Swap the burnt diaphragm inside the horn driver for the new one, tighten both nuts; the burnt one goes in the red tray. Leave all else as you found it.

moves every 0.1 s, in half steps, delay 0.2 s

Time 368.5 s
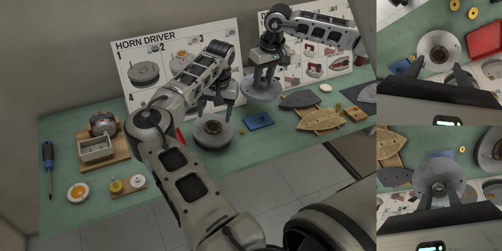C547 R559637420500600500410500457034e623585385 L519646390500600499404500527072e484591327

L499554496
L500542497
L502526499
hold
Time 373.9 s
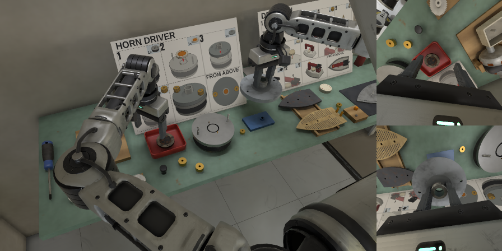C547 R559637420500600500410500457034e623585385 L470646376499600500414499550076e460591304

L418500434500508500500
L419500433500508500500e475492434
L421500435500508500500e480490440
L419500436500508500500
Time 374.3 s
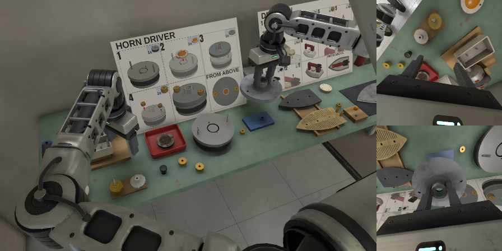C547 R559637420500600500410500457034e623585385 L453646362500600500417500556076e452591290

L419500436498506501500
L420504437498506501500
L432522446500506500500
L449542459500504500500
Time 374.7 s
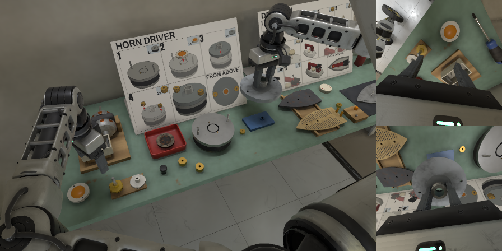C547 R559637420500600500410500457034e623585385 L435646348500600500420500560076e448590277

L473552478
L492550493500502500500
L500530500
L500510500
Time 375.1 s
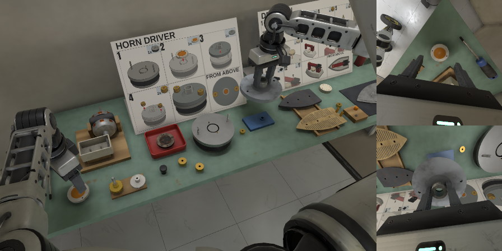C547 R559637420500600500410500457034e623585385 L424654340500600500422500563076e448593272

hold
L500500500
L500504500500500500494
L500522500
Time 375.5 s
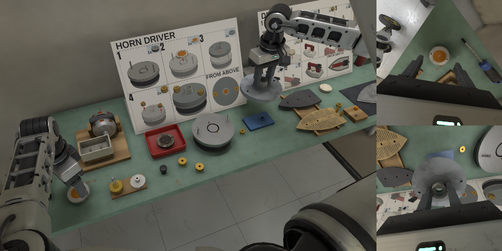C547 R559637420500600500410500457034e623585385 L424658340500600500423500563076e448594272

L499540498
L499544498
L499538498500500503500e500506507
L502522499
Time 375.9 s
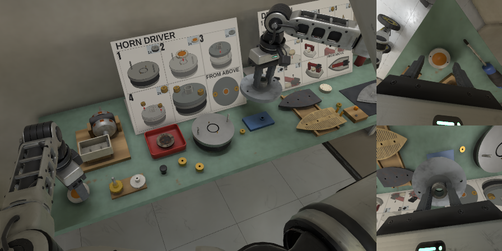C547 R559637420500600500410500457034e623585385 L424664339500600500423500563070e448596273

L501508502
L500502500
hold
hold
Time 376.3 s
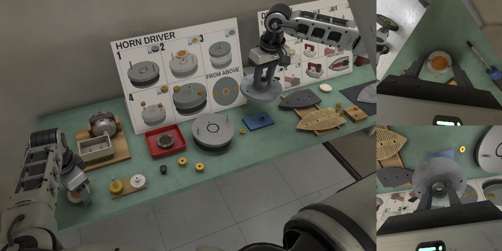C547 R559637420500600500410500457034e623586385 L424668339499600500423500563070e448596273

L500500500500500500481
hold
hold
hold
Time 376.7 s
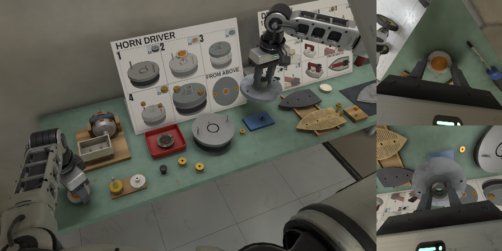C547 R559637420500600500410500457034e623586385 L424668339499600500423500563056e448597273

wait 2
L500476500
L500450500
L503422500500502500500
L508406504500504500500
L531408514499506498500
